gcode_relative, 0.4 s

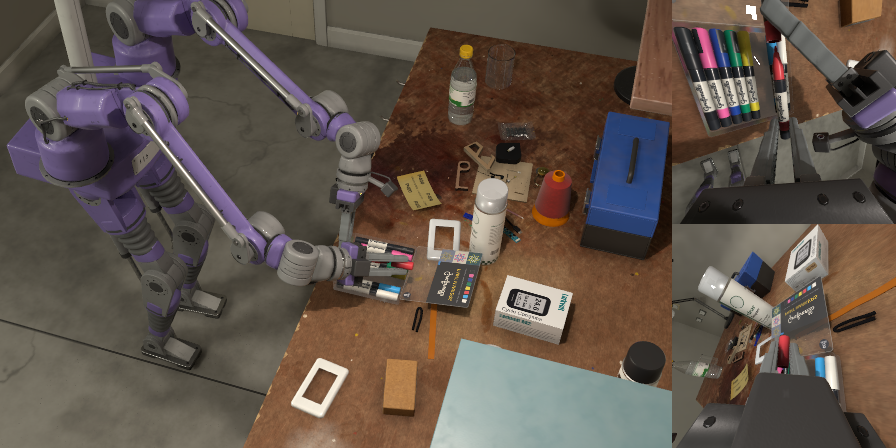R 761 -236 76, 72 56 -42, 5 -64 -77, 16. L 635 -230 78, 0 -47 -88, 0 -88 47, 15. Camera 1042 -1345 1456, -24 63 -74, 95 32 -3

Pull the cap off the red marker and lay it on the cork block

T1 G91 G1 X13.1 Y-48.2 Z9.9 A-9.4 B-0.1 C-0.8 S0.0
T2 G91 G1 X-3.2 Y0.1 Z-0.1 A0.0 B0.0 C0.0 S0.0
